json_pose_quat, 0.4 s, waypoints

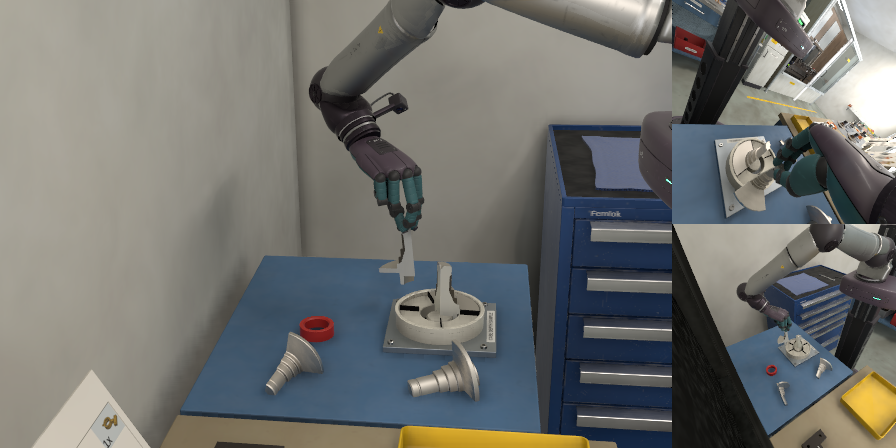R 459 -170 156, -11 18 -98, -56 80 22, 1, tips 15 38 124, 24 54 126, 6 54 125, -10 42 56, -22 42 51. Base. Camera 576 1156 690, -1 -93 -37, -100 2 -3
{"arm": {"position": [0.459, -0.170, 0.156], "rotation": [0.027, 0.296, -0.949, -0.106], "gripper": 0.001, "thumb": [0.015, 0.038, 0.124], "index": [0.024, 0.054, 0.126], "middle": [0.006, 0.054, 0.125], "ring": [-0.010, 0.042, 0.056], "little": [-0.022, 0.042, 0.051]}, "base": [0.000, 0.000, 0.000]}

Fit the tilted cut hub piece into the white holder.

{"arm": {"position": [0.441, -0.145, 0.152], "rotation": [0.034, 0.363, -0.927, -0.090], "gripper": 0.000, "thumb": [0.017, 0.052, 0.119], "index": [0.022, 0.046, 0.123], "middle": [0.006, 0.047, 0.122], "ring": [-0.011, 0.042, 0.056], "little": [-0.021, 0.042, 0.051]}}
